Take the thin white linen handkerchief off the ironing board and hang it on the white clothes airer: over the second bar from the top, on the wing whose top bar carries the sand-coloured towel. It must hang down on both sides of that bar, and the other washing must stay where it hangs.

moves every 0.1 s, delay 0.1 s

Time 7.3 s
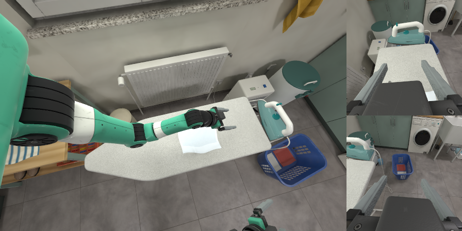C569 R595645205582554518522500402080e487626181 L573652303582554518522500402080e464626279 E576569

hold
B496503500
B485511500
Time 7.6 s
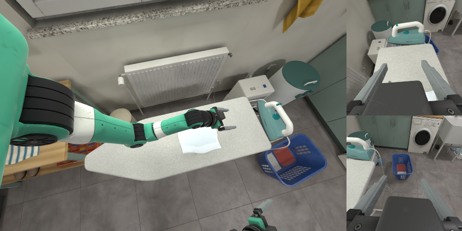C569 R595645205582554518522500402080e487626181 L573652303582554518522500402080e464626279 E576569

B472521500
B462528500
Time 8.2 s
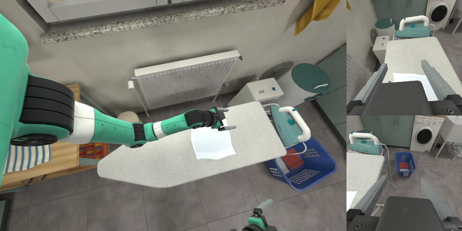C569 R594646208582554519523500403080e488626182 L571653306582554519523500403080e463627279 E576569

hold
hold
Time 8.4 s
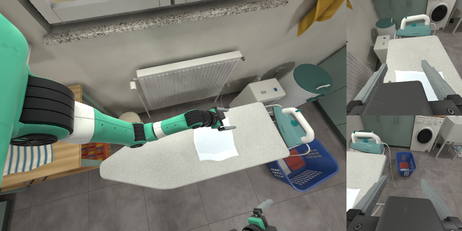C568 R596644208582554519523500403080e488624182 L573651305582554519523500403080e463625279 E576569

hold
hold
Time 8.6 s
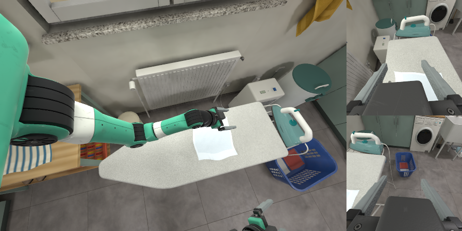C569 R595645208582554519522500402080e487626183 L573652305582554519522500403080e463626280 E576569

hold
R496505510500498501500
R491511520499495502496
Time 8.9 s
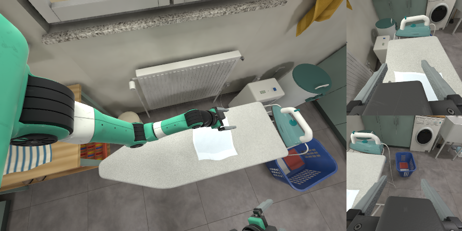C569 R595645208582554519522500402080e487626183 L573652305582554519522500403080e463626280 E576569

R484519534499492504500
R479524542499490504493
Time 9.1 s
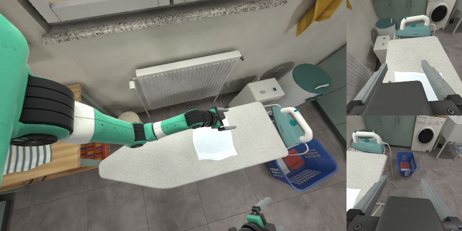C569 R594647210581555520524500403080e486626183 L573652305582554519522500403080e463626280 E576569

R475527547498489505500
R472528548498488505490
